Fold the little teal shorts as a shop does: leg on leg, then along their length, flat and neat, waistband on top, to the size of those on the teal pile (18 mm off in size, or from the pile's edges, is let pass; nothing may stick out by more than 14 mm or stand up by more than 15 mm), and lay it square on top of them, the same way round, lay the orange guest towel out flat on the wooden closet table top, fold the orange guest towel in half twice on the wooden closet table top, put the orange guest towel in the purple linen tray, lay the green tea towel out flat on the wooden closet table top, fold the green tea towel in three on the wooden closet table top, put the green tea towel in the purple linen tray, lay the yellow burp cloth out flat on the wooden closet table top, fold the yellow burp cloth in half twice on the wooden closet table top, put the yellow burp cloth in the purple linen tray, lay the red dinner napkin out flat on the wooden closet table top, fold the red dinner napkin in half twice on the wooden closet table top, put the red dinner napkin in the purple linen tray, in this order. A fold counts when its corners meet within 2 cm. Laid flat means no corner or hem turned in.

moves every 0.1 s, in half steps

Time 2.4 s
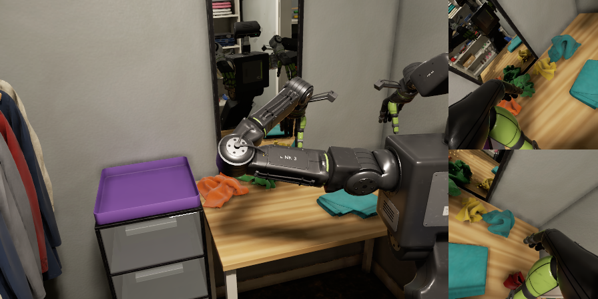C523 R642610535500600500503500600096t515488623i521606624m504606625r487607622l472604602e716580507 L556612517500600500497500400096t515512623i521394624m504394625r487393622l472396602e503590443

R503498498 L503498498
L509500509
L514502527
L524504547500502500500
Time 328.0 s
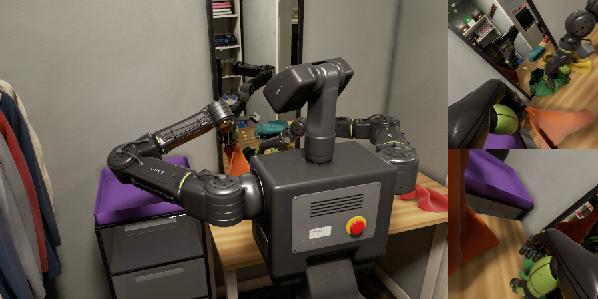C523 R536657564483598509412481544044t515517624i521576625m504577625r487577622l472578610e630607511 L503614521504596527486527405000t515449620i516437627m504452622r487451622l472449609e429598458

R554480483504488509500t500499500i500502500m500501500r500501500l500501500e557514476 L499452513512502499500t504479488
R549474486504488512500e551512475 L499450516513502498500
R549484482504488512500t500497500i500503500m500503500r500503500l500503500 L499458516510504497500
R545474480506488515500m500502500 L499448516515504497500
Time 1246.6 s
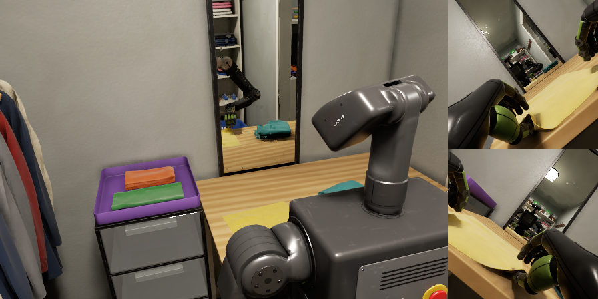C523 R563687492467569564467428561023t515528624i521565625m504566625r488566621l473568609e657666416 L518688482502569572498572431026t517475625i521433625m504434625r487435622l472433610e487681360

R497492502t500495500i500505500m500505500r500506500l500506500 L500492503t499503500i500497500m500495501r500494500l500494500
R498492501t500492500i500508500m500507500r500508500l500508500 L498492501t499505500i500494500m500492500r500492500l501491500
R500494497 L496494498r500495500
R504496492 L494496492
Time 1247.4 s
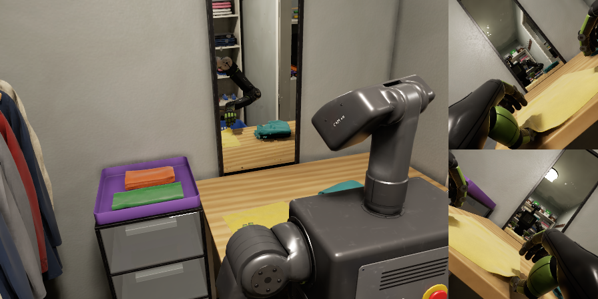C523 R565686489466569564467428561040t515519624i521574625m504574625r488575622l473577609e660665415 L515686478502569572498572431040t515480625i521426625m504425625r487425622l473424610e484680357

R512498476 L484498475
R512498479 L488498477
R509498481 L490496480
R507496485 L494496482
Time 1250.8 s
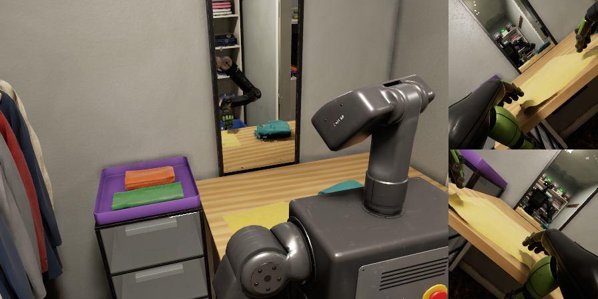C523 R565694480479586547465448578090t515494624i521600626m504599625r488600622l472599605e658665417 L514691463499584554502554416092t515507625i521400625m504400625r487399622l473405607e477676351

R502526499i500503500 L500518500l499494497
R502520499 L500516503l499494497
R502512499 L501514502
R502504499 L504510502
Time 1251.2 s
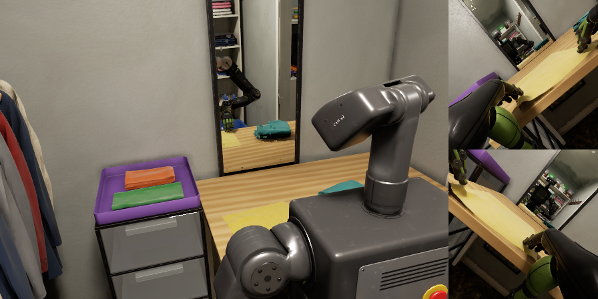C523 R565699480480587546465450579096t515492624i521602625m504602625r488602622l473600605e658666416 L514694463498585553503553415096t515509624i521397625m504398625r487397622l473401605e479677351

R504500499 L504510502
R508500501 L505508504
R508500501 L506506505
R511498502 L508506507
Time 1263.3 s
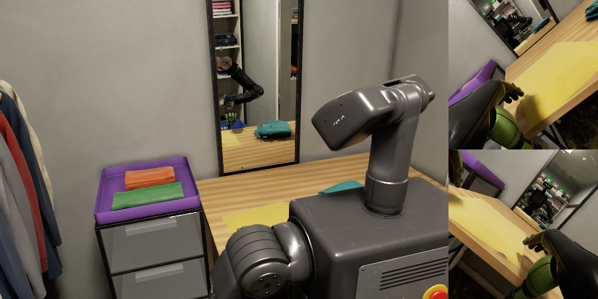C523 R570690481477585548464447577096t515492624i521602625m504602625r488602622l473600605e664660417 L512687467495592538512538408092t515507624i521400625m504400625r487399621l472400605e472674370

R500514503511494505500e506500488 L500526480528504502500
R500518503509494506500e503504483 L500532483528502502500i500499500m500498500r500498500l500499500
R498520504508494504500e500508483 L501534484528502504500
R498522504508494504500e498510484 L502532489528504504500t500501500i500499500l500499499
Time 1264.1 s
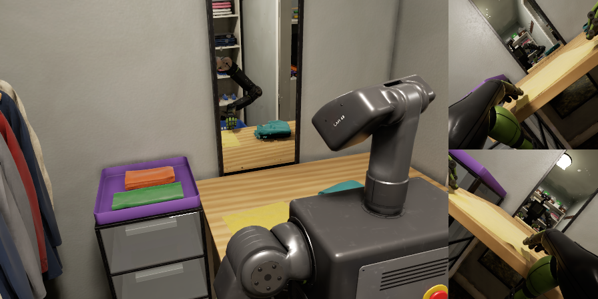C523 R570698482470578555462438568096t515492624i521602625m504602625r488602622l473600605e664663411 L512699464494577564507564424096t515509624i521398625m504398625r487397622l472399604e479676348

R500518500 L498516501
R499516498 L498514501l500499499
R500512497501502502500 L499510498503500500500
R500508497504502502500 L500508497507502500500
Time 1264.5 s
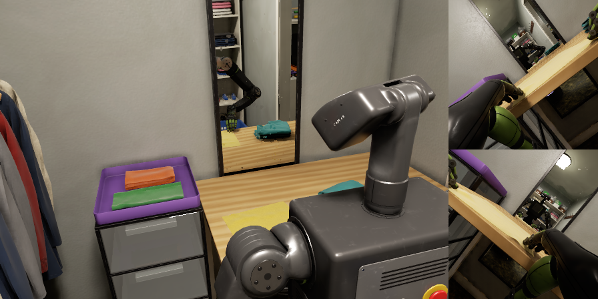C523 R570701482470578555463437568096t515492624i521603625m504603625r488602622l473600605e663665409 L512702464494576565506565425096t515509624i521397625m504397625r487397622l473401605e481677347

R501506492508502504500 L502506496510502500500
R502506489509502506500 L502506493511502502500
R502506489512502506500 L502506493513502501500
R502506489513502508500t500501500i500501500m500499500r500498500l499500500 L501506494513502501500t500498501i500499500r500503500l499499499
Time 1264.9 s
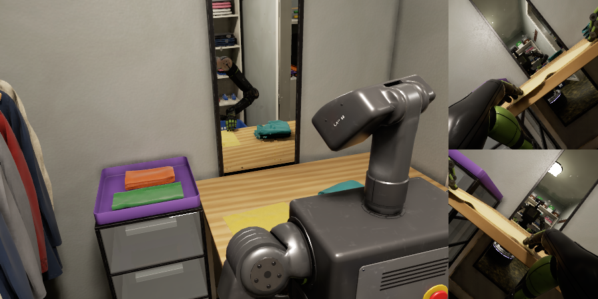C523 R570702480467572562466430563096t515492624i521603625m504603625r488602622l473600605e662667404 L513703463495570572505572431096t515509624i521397625m504397625r487397622l473402605e487678342

R502506489513504508500t501500500i500499500m500498500r500500499l499501499 L501506494513502501500t500499500i500501500m500501500r500501500l499497499
R502506489512504506500t500501500i500497500m500497500r500499500l500501500 L501506494513502501500t500498500i500503500m500503500r500501500l499497499
R503506490512502506500t500505501i500499500m500498500r500497500l500499500 L502506496511504502500t500495501i500501500m500502500r500503500l499499500
R501504492512502506500t500511502i500497501m500498500r500496500 L502506496510504500500t500497500i500499500m500503500r500502500l499500500e482496506
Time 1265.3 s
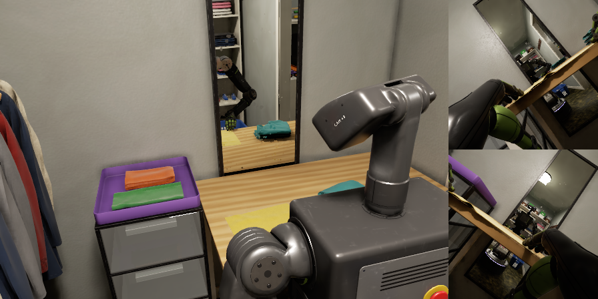C523 R571703478465563569472423557091t515495625i521600626m504601625r488600622l473598605e660669399 L513703462496563578503578437092t515505625i521399626m504399625r487400621l472401605e489678340

R501506492512504506500m500498501l500498501 L502506499510502500500t500491503i500503501m500503501r500503500l500502501e477496509
R500506490511502505500t500508501m500498500r500498500 L502504499513502501500t500499500i500501500m500504500e471496514
R499504491511502505500t500505501i500497501m500498501 L502502499513504501500i500503500
R500500493511502505500m500498500 L502502499510504500500m500504500r500501500
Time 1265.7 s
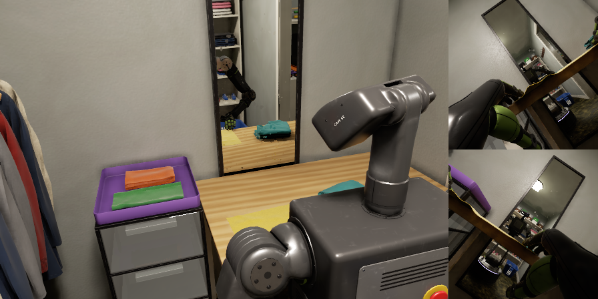C523 R571704476464556575476417550079t515505627i521599626m504600626r488597621l473597606e659671397 L514704462498555583502583445086t515502626i520401626m504401625r487402621l472403606e484677343

R500500493508502504500t500505500i500495501m500497500r500499500 L502500499507502500500i501500499
R499500496504502502500t500492498i500501499r499500500 L502500499t500500499i501499499
R499500498i500501499r499500500 L502500499501502502500
Ri500499499m500499500r500501500 Lt500497500i500496499m500502500r500502500l500502501
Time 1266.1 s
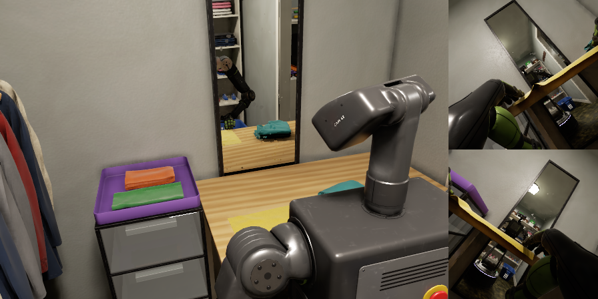C523 R571704475464553577478415548084t515499625i521598626m504598625r487597621l473597606e658671397 L514704462499553585500585447085t515502625i521402627m504403625r487403621l472403606e482676344

Rt500501500i500500501r501497500l500498501 L498500501500500500500t501488501i500502500m500505500r500503500
Rt500510501i500496501m500496500 Lt500501500i500499499m500501500r501500500l500499500
Rt500501500i500499500m500499500r500496500l500497501 Li500501499r500499500
Rt500505500i500496500m500498500 Lt500502499i500499499m500501500r500502500l500501501
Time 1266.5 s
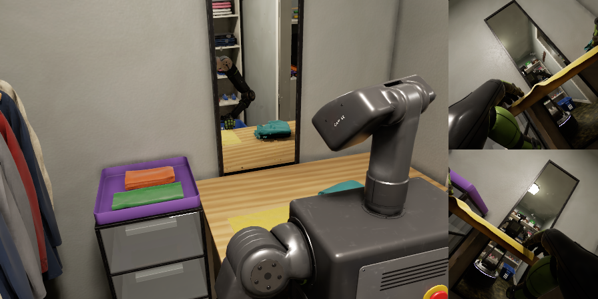C523 R571703475464553577478415548079t515503625i521597626m504597625r488593621l473594607e658671397 L514704462499553585501585447084t515501625i521402626m504403625r488404621l472404606e481676344

Rt500510500i500492500m500496500 Lt500503499i500502499m500501500r500499500l500499500
Rt500494499i500499499m500499500r500504500l500504499 Li500502500r500499500
Rt500491499r500504500 Lt500503500
R500502500500500500500
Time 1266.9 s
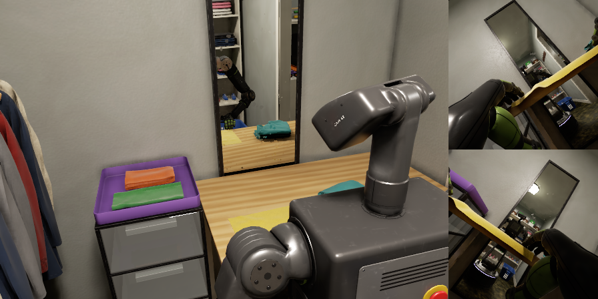C523 R571703475464553577478415548082t515500625i521596625m504597625r487596621l473597606e658671397 L514704462499553585501585447085t515503624i521403625m504403625r488403621l473404607e481676344

Ri500501500
Rt500501500i500497500r500494500l500495502 Lt500497500i500502500r500506500l500503501
R500496503t500507501i500494501m500498500 L501496504t500488501i500507501m500504500
R499492506t500504500i500493500m500492500l500497501 L502494506t500495500i500506500m500506500r500505500l500505502
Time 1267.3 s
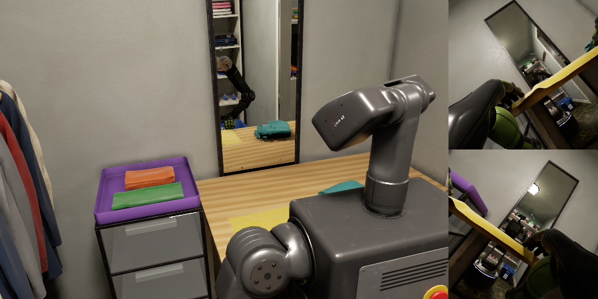C523 R571703475464553577478415548078t515502625i521594625m504596625r487592621l473593608e658671397 L514703462499553585501585447076t515497625i521405625m504405625r488408621l473410609e481676344

R499490508t500503499i500493500m500495500r500495500l500496502 L500490507t500497500i500506500r500505500
R497488510t500508499i500487500m500488500r500495500l500490502 L499488508t500492499i500512500m500512500r500505500l499504500
R496486508t500510500i500493500m500489500r500495500l500491501 L500486510t500499500i500501500m500501500l499501500
R498484507t500512500i500487500m500488500r500488500l500489500 L500486507t500490500i500505500m500503500r500504500l499502500
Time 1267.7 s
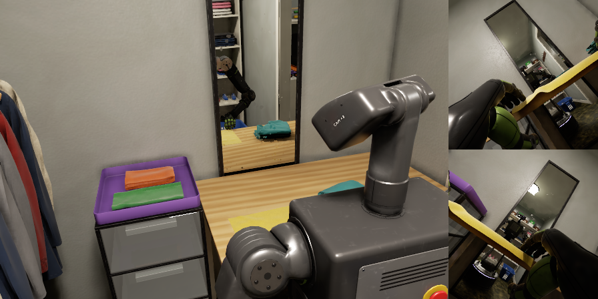C523 R570701477464553577478415548058t515510624i521583625m504583625r487586621l473583609e658671397 L514701464499553585501585447065t515492625i521412625m504412625r488414621l473413609e482677344

R496486505t500501500i500498500m500500499r500492500l500497500 L499486506t500494500i500507500m500507500r500508500l500504500
R498486507t500505500i500496500m500499500r500493500l500497500 L499486506t500490500i500512500m500512500r500512500l500512500
R498488507t500506500i500495500m500495500r500495500l500495500 L500488507t500490500i500512500m500512500r500512500l500511500
R498488507t500511500i500488500m500488500r500488500l500489500 L499490506t500490500i500512500m500512500r500512500l500510500
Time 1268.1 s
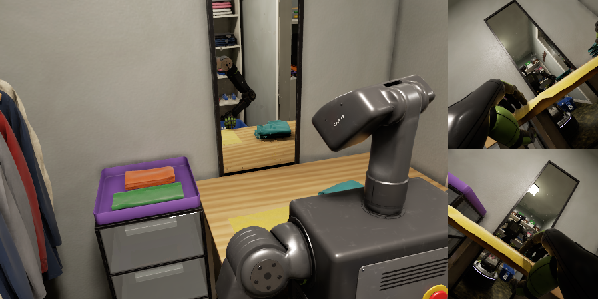C523 R570698478464553577478415548045t515517624i521576625m504578625r487575622l473577609e658671398 L514698465499553585501585447041t515481625i521425625m504424625r488427621l473425609e483677344

R496488505t500511500i500488500m500488500l500490500 L499488506t500490500i500511500m500511500r500505500l500504500
R498488504t500511500i500488500m500488500r500489500l500490500 L498488504t500494498i500504499m500502499r500504500l500505500
R498488501t500509500i500495500m500493500r500495500l500495500 L498488504t500499500i500503500m500502500r500502500l500502500
R498486501t500509500i500495500m500495500r500495500l500495500 L500488500t500491500i500505500m500506500r500510500l500511500
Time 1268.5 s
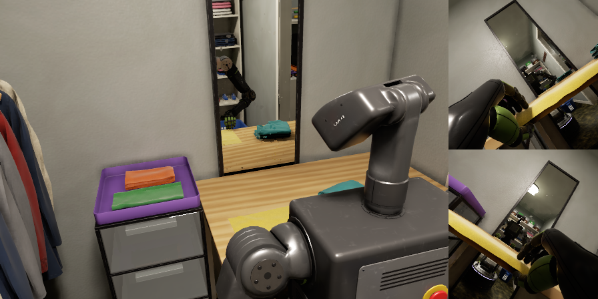C523 R569696479464553577478415548019t515530625i521564625m504565625r487563622l473566609e658671398 L514696466499553585501585447027t515474624i521433625m504431625r488432622l473430610e484677344

R497486500t500504500i500495500m500495500r500496500l500495500 L502486499t500493501i500507501m500508501r500504500l500504500
R499486498t500504500m500495500r500495500l500495500 L500484500t501489497i500506498m500503499r500505500l500505500
R499486498t500505500i500495500m500495500r500495500l500495500 L500486500t500498500i500503500m500502500r500502500l500503500
R500488500i500496500m500495500 L499490498t500497500i500505500m500505500r500505500l500506500
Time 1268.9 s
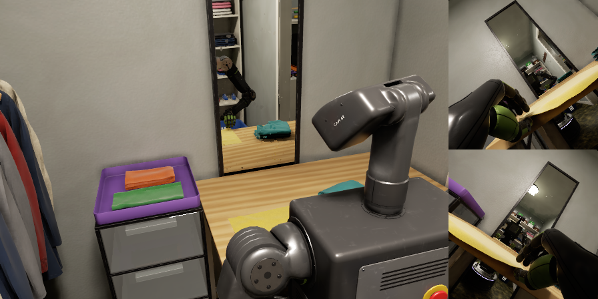C523 R569693479464553577478415548008t515536625i521558626m504559625r487558622l473560609e659671398 L514693466499553585501585447011t516465624i521440625m504437625r488439622l472437610e485677343

Rt500504498i500497499m500499499r500495500l500495500 Lt499500502i500502501m500504501r500505500l500505500
Rt500501500i500499500m500498500r500499500l500498500 Lt500497500i500504500m500505500
Rt500503500i500497500m500497500r500496500l500496500 Lt500494498i500504499m500502499r500506500l500505500
Ri500496501m500496501r500495500l500494500 L500498500t502484494i500510497m500505498r500506500l500505500
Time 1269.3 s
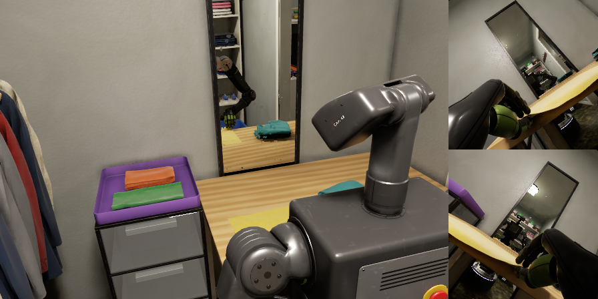C523 R569692479464553577478415548001t515539624i521555626m504556625r487554622l472555609e659671398 L514693466499553585501585447002t515460623i521445625m504443625r488445622l472443610e485677343

Rt500504500i500495500m500495500 Lt500497500i500505500m500505500r500505500l500506500
Rt500505500i500494499m500495500r500494500l500495500 Lt499504502i500502501m500504501r500505500l500506499
R500498500t500506500i500493498m500494500 L498498501t499505501i500498500m500504500r500505500l500505499
R500496500t500506499m500495499 Lm500506499
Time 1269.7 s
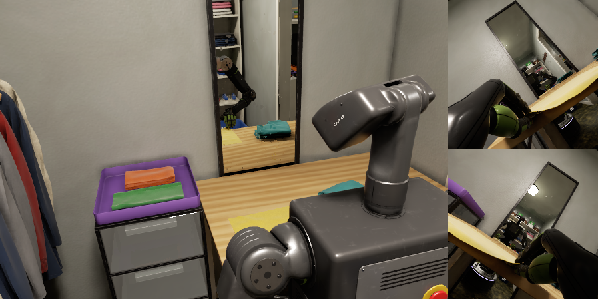C523 R569692479464553577478415548000t515540626i522552626m504550626r487547622l472549610e659670398 L514693466499553585501585447002t515463624i521445625m504448625r488452622l472450609e485677343

Ri499496499m500498499 L500496500m500505500
R498492501t501512496i498493498m500497498 L501492502i500499500m500505500e512502496
R498486501t501518493i498489496m501495497 L500486503t501490497i500505498m500501499r500499500l500499500
R500478503t502521492i499488495m501494497 L500480503t503477491i499512495m501504497
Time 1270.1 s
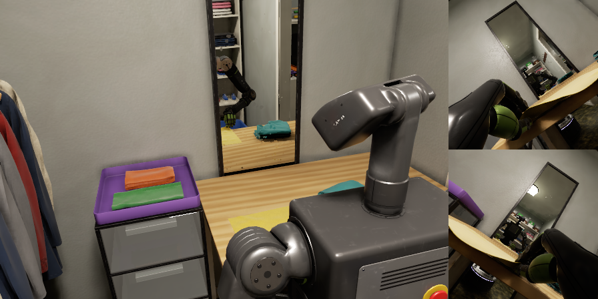C523 R569690479464553577478415548000t515541625i521551626m504550626r487547622l472549610e659670398 L514691466499553585501585447000t515462624i521446624m504451625r488453622l473450609e487678342

R499474506 L500476503t505466484i499518493m501507495
R499474506 L499476506t504469484i499516493l500501500
R499476506 L499476506r500501500
R500486503 L500484503t502475486i492513494m501507496
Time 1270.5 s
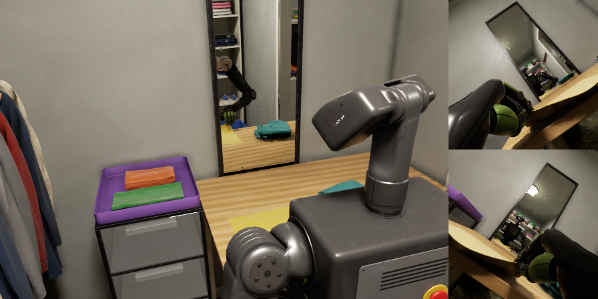C523 R569685480464553577478415548000t516542625i523551626m504550626r487547622l472549610e660670398 L514686467499553585501585447000t517452621i528449624m504453624r488452622l473451609e491678341

hold
hold
Li493515493
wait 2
L498500501
L498502504
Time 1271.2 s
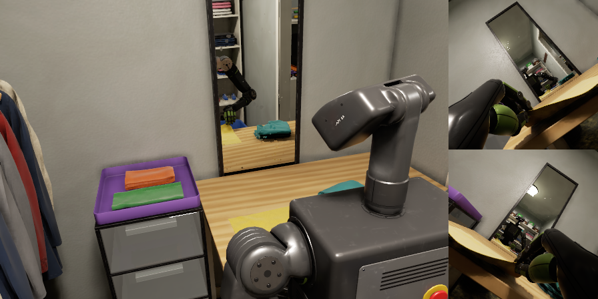C523 R569685480464553577478415548000t516542625i523551626m504550626r487547622l472549610e660670398 L514686467499553585501585447000t517452621i527448625m505453624r488453622l473451609e492678341

hold
hold
hold
R500490503497500500500 L498492501497498500500e515502497
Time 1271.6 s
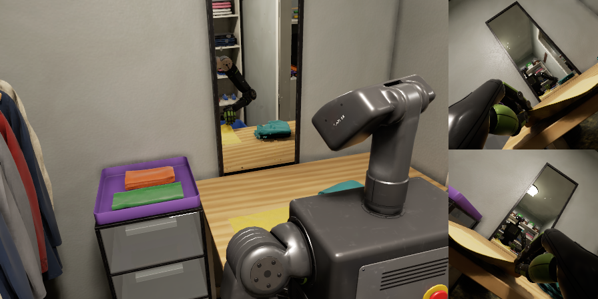C523 R569685480464553577478415548000t516542625i523551626m504550626r487547622l472549610e660670398 L514686467499553585501585447000t517452621i527448625m505453624r488453622l473451609e492679341

R499482506495500496500 L498482504494500499500e516504498
R500474510491500494500 L499470508490500500500e481500514
R498470514488500494500 L497466512487500499500
R496466518486500495500 L496470515484500499500
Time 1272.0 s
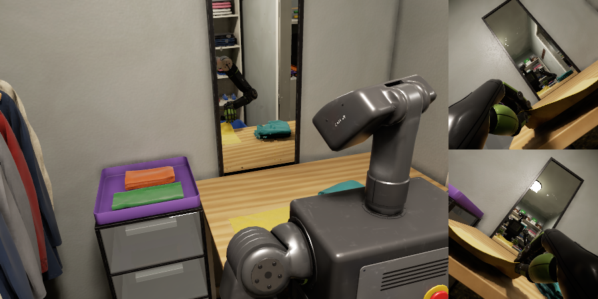C523 R569681482466559573475419553000t516542625i523551626m504550626r487547622l472549610e661669401 L513681469498558581501581442000t517452621i527448625m505452624r488453622l473451609e487678345

R496466518485500493500 L493472518484500499500
R497466520485500493500 L494470519483500500500
R497468522485500493500 L495468521483502500500
R496470525484500492500 L497470522482502499500
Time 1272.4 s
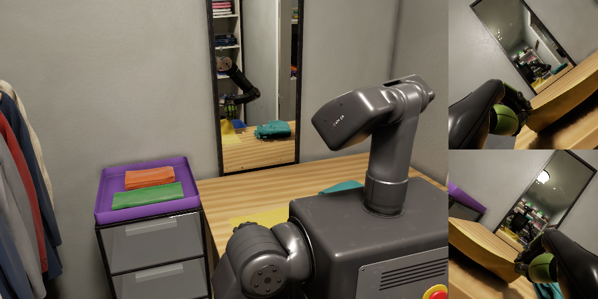C523 R569674486469568567472427562000t516542625i523551626m504550626r487547622l472549610e662665411 L512675473499568573501573432000t517452621i527448625m505452624r488453622l473451609e473675357

R496472528481500491500 L496472528480500500500
R494472529481500491500 L495472531480500500500
R494474532481500491500 L494474532480500500500
R492478533480500490500 L492478533477500499500
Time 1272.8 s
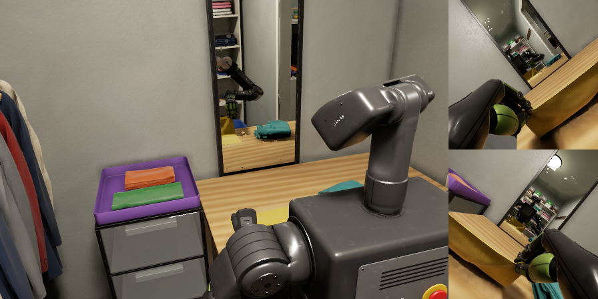C523 R567669492474578557467437571000t516543625i523552626m504550626r487547622l472549610e660660423 L511670479499578563501563422000t517451621i527448625m505452624r488453622l473451609e467671372

R490480534479500491500 L494480536477500499500
R490482537479500491500 L496480538477500499500
R491484539477500489500 L493482542474500499500
R491486541475500489500 L492484543473500500500
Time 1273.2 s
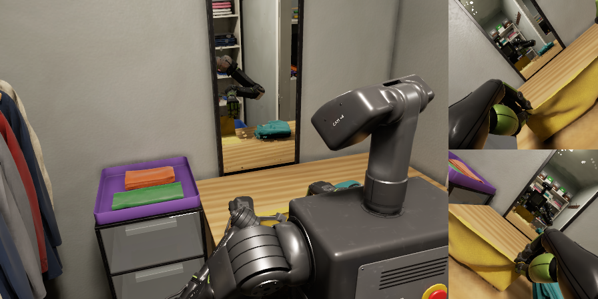C523 R566666500480588543463453580000t516543625i523552626m504551626r487547622l472549610e655655436 L510667487499588547502547412000t517451621i527448625m505452624r488453622l473451609e465666388

R492488543476500491500 L490486544474500499500e500464574
R489490543477500489500e468466551 L490490544476500501500
R489494543480500490500 L491494541477500499500m500508496
R488500541481500491500 L490498540477500499500
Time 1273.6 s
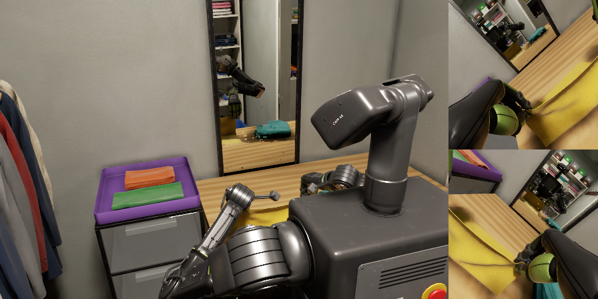C523 R563665511488596525459472587000t516543625i523552626m504551626r487547622l472549610e646647448 L507666497500596528502528404000t517451621i527448625m505452624r488453622l473451609e467657405

R490506540481500491500 L490504540480500500500
R490508540481500491500 L491508541481500501500
R490512540481500491500 L493514542480500500500
R491514539484500492500 L492514540482500499500
